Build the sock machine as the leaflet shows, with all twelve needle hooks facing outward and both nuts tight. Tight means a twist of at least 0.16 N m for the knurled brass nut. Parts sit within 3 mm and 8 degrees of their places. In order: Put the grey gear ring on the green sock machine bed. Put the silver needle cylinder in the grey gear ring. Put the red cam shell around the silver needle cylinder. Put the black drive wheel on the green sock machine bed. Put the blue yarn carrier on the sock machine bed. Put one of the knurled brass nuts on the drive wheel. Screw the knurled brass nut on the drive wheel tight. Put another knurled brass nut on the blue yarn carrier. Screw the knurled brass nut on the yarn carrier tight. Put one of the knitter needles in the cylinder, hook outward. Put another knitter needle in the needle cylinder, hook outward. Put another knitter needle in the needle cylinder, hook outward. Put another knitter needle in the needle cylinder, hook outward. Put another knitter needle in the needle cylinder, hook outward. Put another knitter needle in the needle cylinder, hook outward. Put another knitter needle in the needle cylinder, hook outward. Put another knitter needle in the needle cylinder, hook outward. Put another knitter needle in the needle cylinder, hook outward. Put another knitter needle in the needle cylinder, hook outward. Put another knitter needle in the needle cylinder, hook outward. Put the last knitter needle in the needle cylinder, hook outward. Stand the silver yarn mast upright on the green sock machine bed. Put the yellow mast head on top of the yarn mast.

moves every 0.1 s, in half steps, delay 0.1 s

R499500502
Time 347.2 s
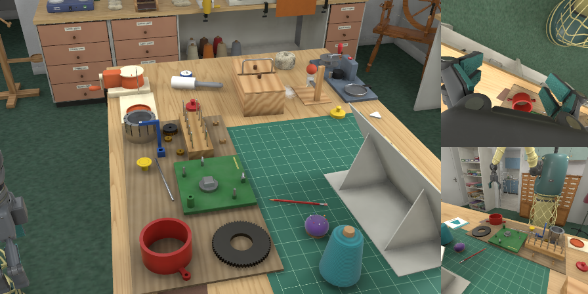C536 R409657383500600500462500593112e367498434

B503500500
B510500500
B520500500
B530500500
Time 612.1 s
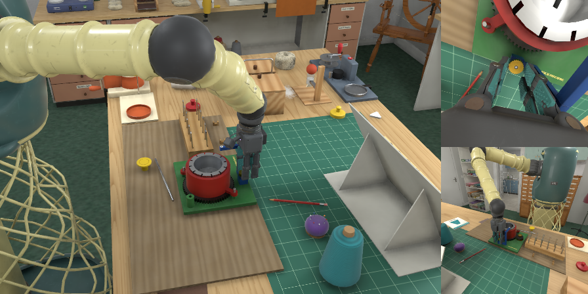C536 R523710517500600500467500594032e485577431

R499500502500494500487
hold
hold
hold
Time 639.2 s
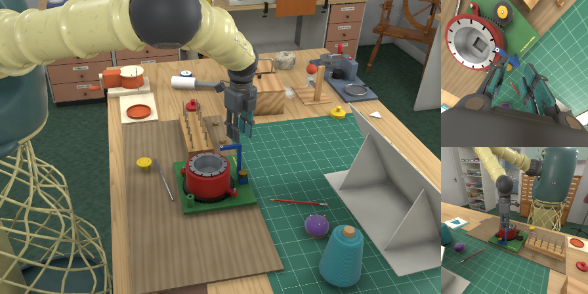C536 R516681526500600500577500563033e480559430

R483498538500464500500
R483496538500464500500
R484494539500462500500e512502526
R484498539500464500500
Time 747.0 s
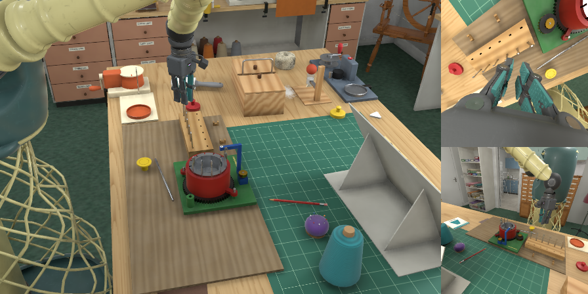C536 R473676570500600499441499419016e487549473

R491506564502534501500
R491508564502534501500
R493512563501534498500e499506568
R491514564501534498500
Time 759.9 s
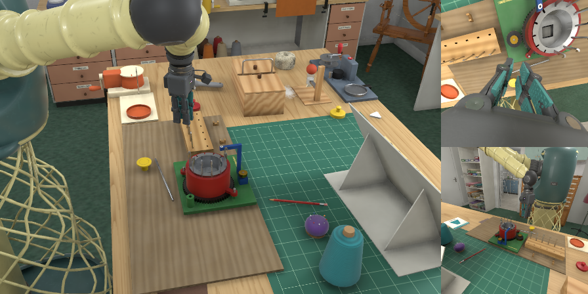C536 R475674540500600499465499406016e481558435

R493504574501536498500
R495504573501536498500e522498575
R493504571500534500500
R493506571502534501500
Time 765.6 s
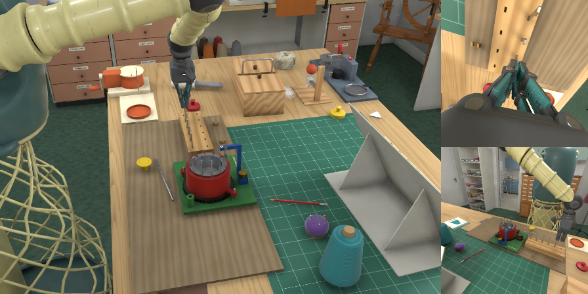C536 R470694599500600500402500479002e491567503

R502406501
R503410497e490452470
R502416489499496502500
R501428474499492502500
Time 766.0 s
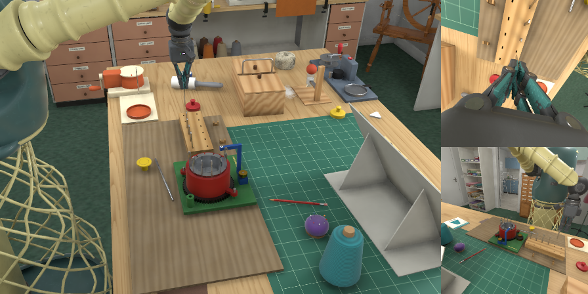C536 R471674598500600500402500478002e489556495

R503442452499484502500e496472435
R507456432500474500500
R509466417500470500500e498490405
R508472412499468502500
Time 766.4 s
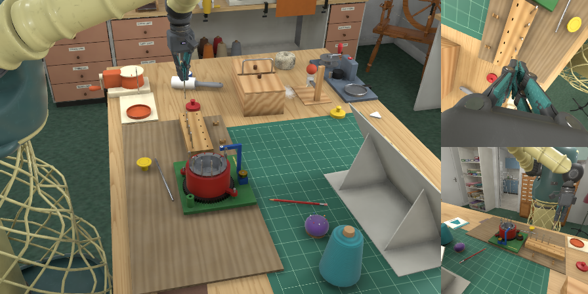C536 R472665587501600500406501465002e488551484

R507476413499468502500
R509480414497468500500e487498403
R508486412497468500500
R508494409499468502500e484512400
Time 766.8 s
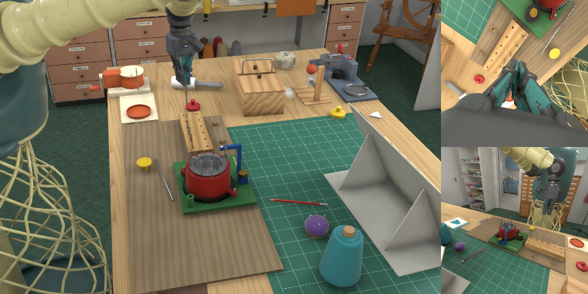C536 R474660565500600500419500441002e485551457

R507498407500468500500
R507500407498466499500e478516401
R508498412498466499500
R508500412499468502500e468522403
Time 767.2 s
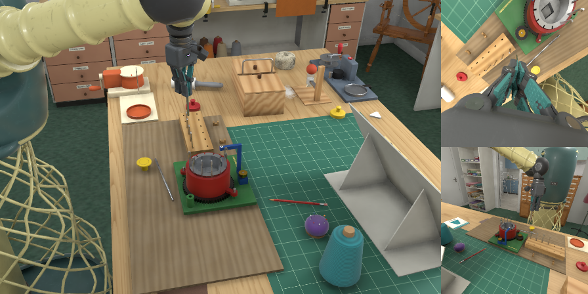C536 R476659546501600501436501423002e480554435

R507500410499468502500
R508498409498466499500e458530399
R508500409498466499500
R506504415497468500500
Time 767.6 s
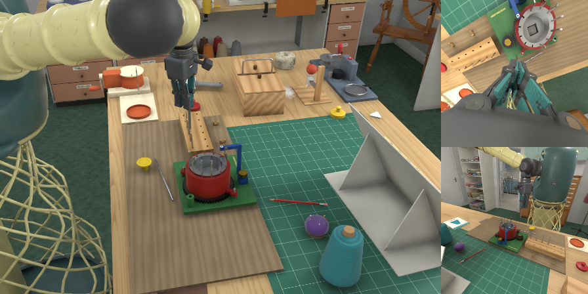C536 R477659526500600501457501410002e471560412

R504524435498474499500
R504542459498484499500e485536463
R503538481497492500500
R501522496
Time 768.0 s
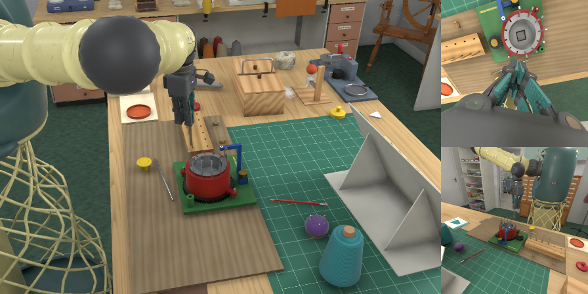C536 R478665515500600500470500405002e466566403

R500518500
R499522502
R500524500
R500524500
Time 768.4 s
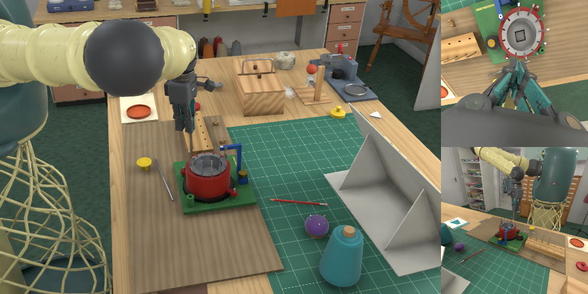C536 R478671515500600499470499405002e467568404

R500522500
R499522502
R499518502
R499512502
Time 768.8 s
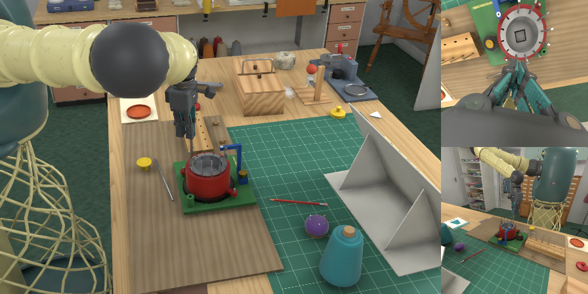C536 R478675515500600499470500405002e468569405

hold
R499502502
Re498508496
hold
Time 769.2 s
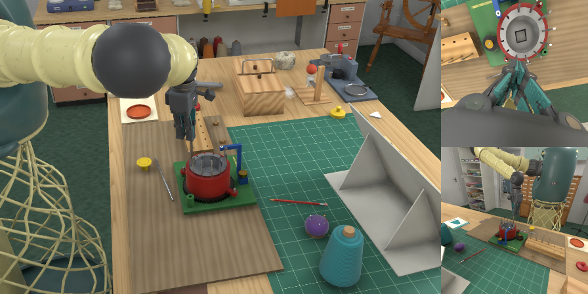C536 R478676515500600500470500405002e469570406

hold
hold
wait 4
R497500503
R495502503
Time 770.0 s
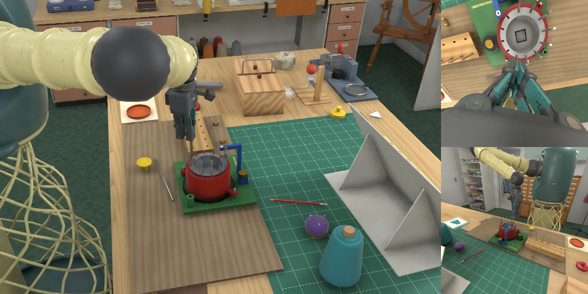C536 R478676515500600500470500405002e469570406

hold
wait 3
R500500500
hold
hold
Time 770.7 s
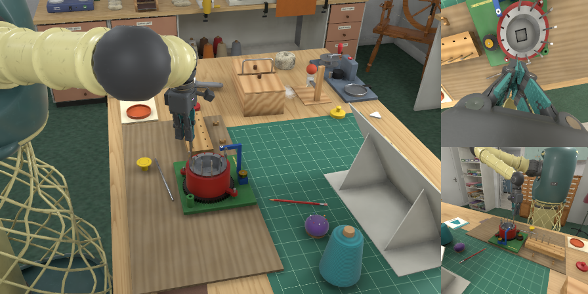C536 R478677515500600500470500405002e469571406

R500500500
R500502500
R500506500
R499508502
hold
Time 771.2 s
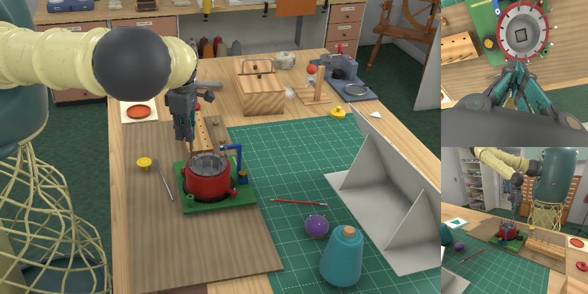C536 R478678515500600500470500405002e469571406

hold
R500500500
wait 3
R499504502
R499510502
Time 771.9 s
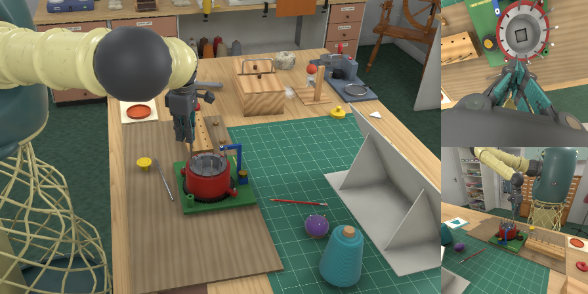C536 R478678515500600500470500405002e469571406

R499518502
R499522502
R499522502
R499520502
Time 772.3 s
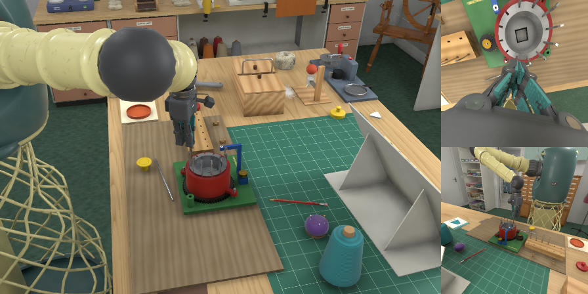C536 R477683515500600499470499405002e471572408

R497522500
R497522500
R500518500
R502512501e503512497
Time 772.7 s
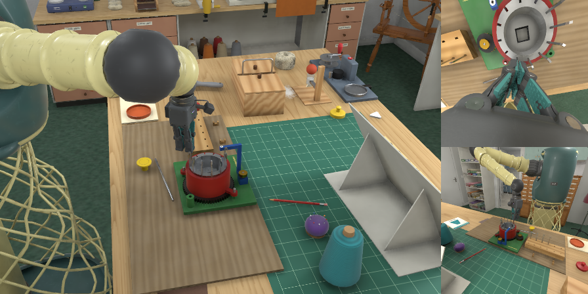C536 R477687515500600500470500405002e472573409

R499508502
R497506500
R499502502
hold
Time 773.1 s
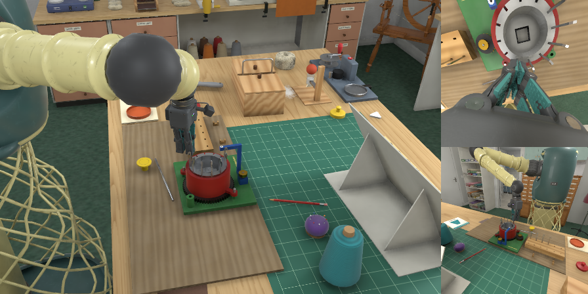C536 R477689515501600500470500405002e472575409

hold
R499500502502500501514
R499500502502500501504
hold
